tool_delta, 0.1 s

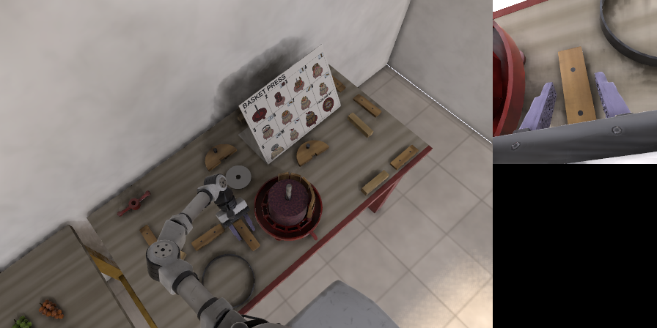R -110 1392 401, 41 71 -57, -82 0 -58, 51. Base. Camera 2147, -7 90 44, 100 8 0

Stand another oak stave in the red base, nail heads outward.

R494500507500500500500 B500500500
